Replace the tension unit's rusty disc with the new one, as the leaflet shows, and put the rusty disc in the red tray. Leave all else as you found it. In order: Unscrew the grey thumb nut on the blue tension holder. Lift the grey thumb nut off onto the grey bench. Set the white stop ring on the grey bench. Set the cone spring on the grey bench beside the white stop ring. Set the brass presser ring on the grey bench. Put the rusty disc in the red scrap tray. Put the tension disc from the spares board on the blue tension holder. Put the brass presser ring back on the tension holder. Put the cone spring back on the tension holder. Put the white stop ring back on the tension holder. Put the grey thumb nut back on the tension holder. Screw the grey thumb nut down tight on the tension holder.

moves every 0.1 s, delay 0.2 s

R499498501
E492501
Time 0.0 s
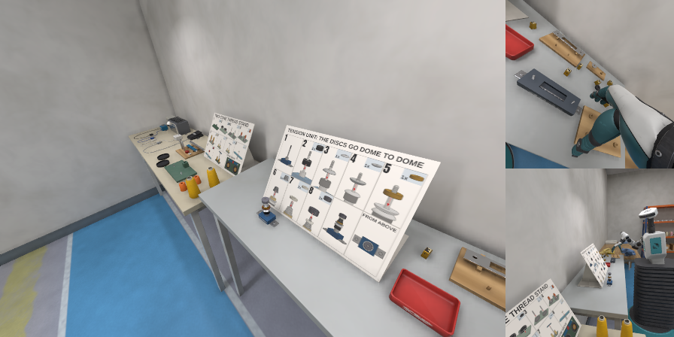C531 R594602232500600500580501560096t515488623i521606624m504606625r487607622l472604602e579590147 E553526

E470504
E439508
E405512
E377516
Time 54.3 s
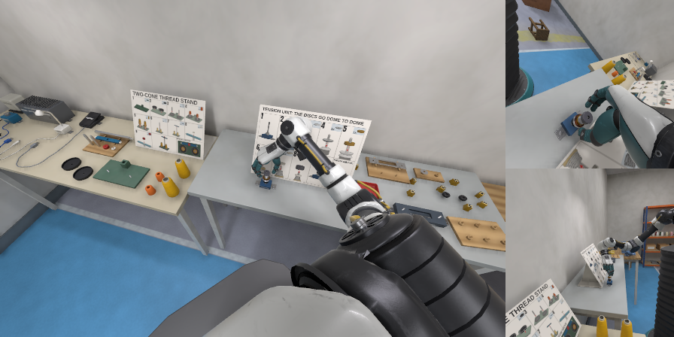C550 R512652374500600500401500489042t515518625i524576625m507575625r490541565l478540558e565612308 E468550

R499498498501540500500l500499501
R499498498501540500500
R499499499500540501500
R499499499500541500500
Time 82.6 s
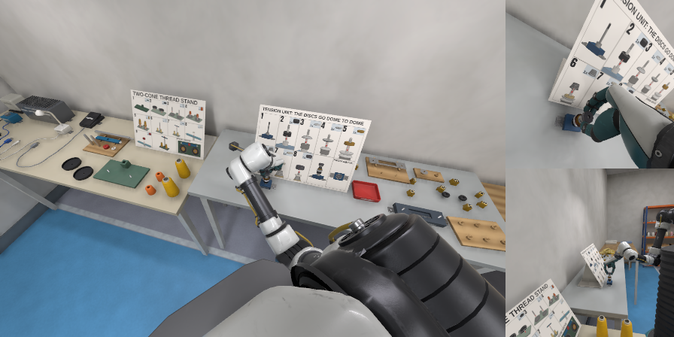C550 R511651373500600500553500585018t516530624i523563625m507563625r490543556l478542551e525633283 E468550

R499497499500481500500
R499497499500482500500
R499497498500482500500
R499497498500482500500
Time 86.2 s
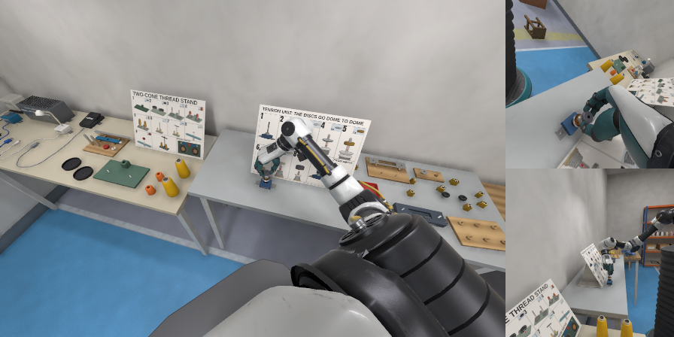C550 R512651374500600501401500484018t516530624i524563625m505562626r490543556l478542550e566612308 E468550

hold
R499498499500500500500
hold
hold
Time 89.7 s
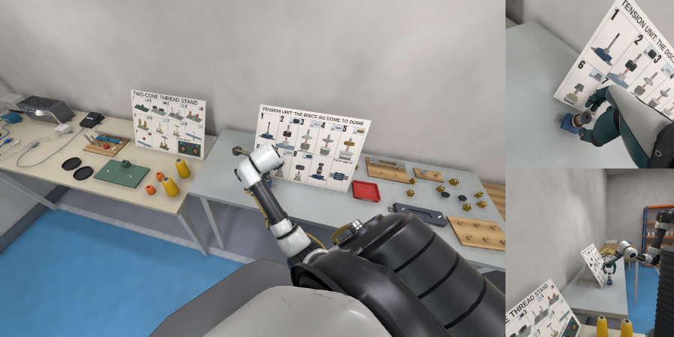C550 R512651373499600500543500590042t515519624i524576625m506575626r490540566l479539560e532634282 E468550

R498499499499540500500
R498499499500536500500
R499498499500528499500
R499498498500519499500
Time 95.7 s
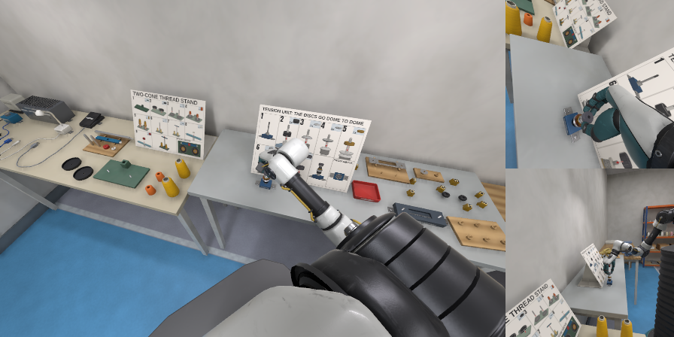C550 R512651373501600500450501587017t515531624i523562625m506563625r490543556l478542551e564624287 E468550

R500498499500482500500
R500498500500482500500
R499498500500482500500
R500498500500481500500
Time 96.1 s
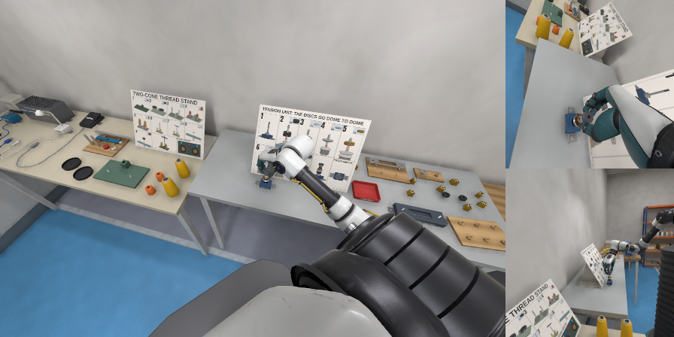C550 R512651373501600500430501571017t515531624i525562625m506563625r490543556l478542551e572619291 E468550

R500498500500481501500
R500498500500482501500t501516495i497491497m500492497
R500498500500482500500t501518494i497490497m500491497
R499498500500482500500
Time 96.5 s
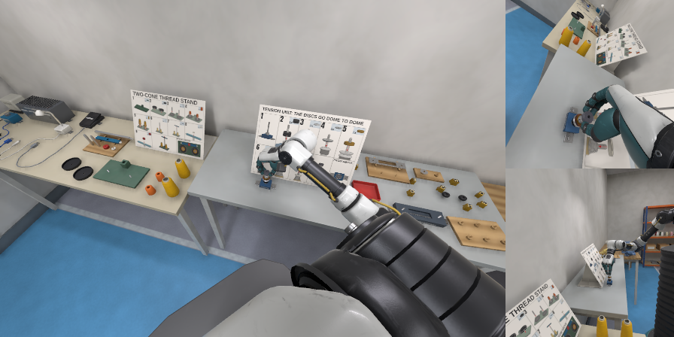C550 R512651373501600500414500551016t515531624i525562625m506563625r490543556l478542551e575614296 E468550

R500498500500482500500
R500498500500482500500i498489496m500491496
R500498500500481499500t501516495i498490497m500492497
R499498500500481499500t501518494i498488496m500491496
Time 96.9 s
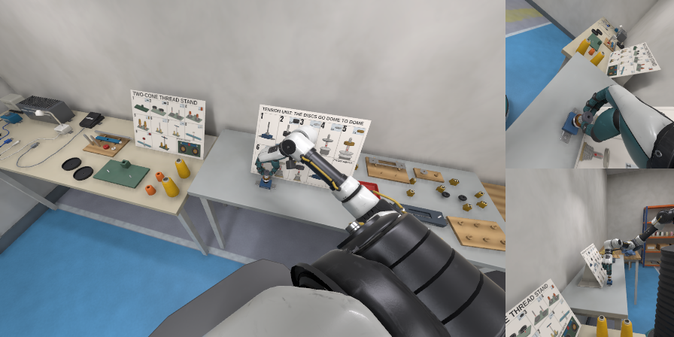C550 R512651373500600500404500528017t515531624i524562625m506563625r490543556l478542551e575612300 E468550

R499498500500482500500
R500498500500482500500
R500498500500482500500i498489496
R499498499500482499500
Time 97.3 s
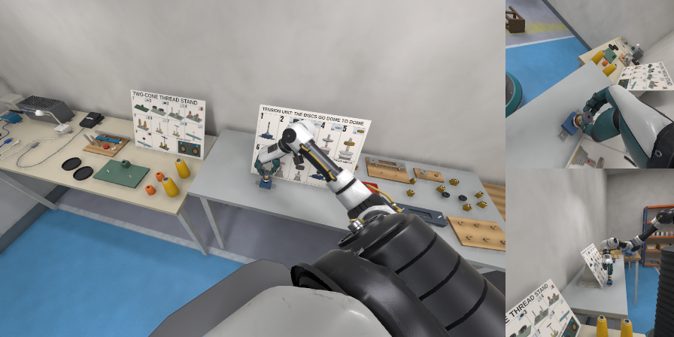C550 R512651374500600501400500503017t515531624i524562625m506563625r490543556l478542551e570612305 E468550

R499498499500485499500
R499498499500489500500
R499498499500494500500t499512497i499492498m501495498
Rt499513496m500494498
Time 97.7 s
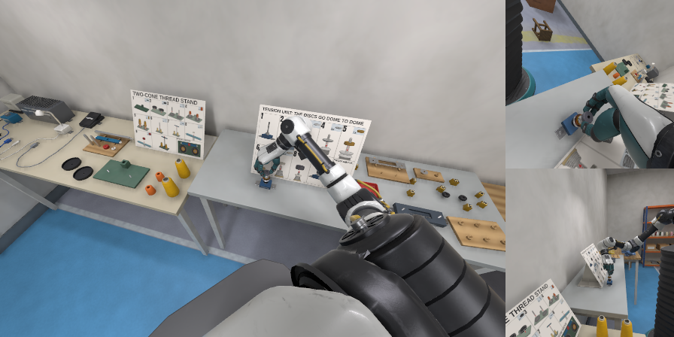C550 R512651374500600501402501479017t515531624i524562625m506562625r490543556l478542551e564612309 E468550

Rt499512497
Rm500494498
Rt500513496
Rt500507498i499496499m500497499
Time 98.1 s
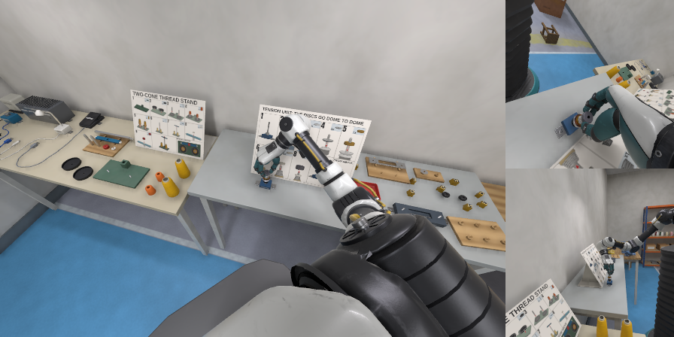C550 R512651374500600501403500474017t514530624i524562625m506563625r490543556l478542551e563612310 E468550

Rt500501500i500501500m499500500
Rt500498500i500502500m500502500
Rt500496500i500504500m500504500
Rt500490500i500512500m500511500r500499502l500499501
Rt500489500i500512500m500511500r500497503l501497503
Rt501493500r500499505l500499504
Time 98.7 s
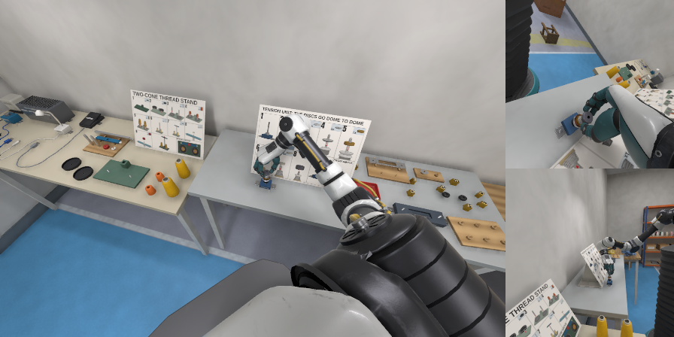C550 R512651374500600501403501474022t514527624i524564626m506565625r490543556l478542551e563612310 E468550

Ri499502500m501503500r500499503l500499503
Rr500500502l500501504
Rr500501504l501499504
R500498499500504500500r500500504l501499504
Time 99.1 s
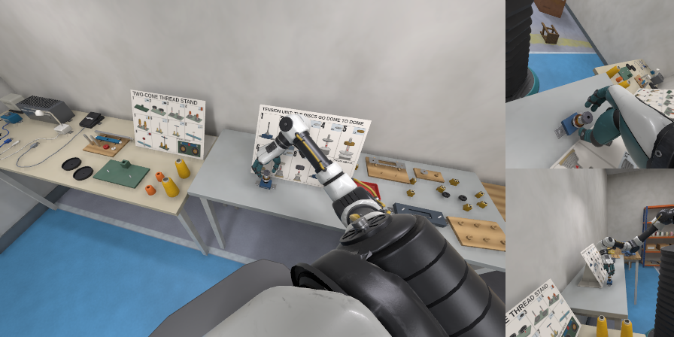C550 R512651374500600501403501474043t515518624i524576626m506576625r490541560l478540555e563612310 E468550

R500498499500511500500r500500503
R500498499500522500500
R500499499500531500500r500499501
R499499499500538500500
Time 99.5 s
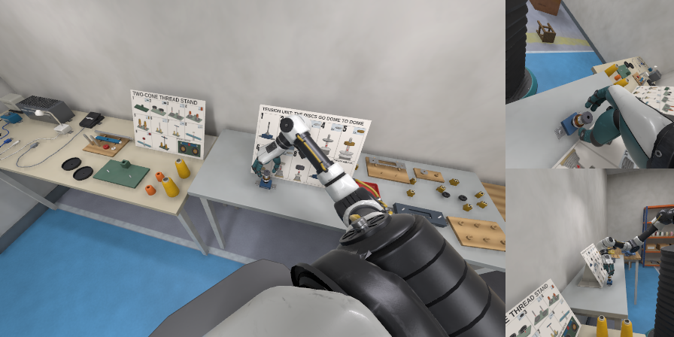C550 R512651374500600500402500480043t515518624i523575626m506576625r490541564l479539559e565612308 E468550

R499498499501540500500r500499501
R499498499501541500500r500500501
R499498499501540500500
R499499499500539500500
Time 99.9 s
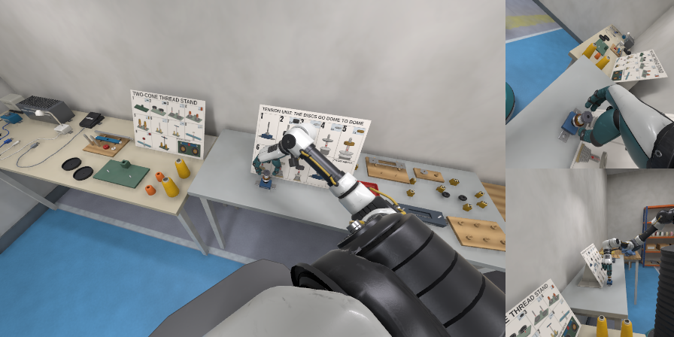C550 R512651374501600500404501528043t515518624i523575626m506576625r490540565l479539559e574612300 E468550

R498499499500540500500
R499499499500540500500
R499499499500541500500
R499499499500541499500
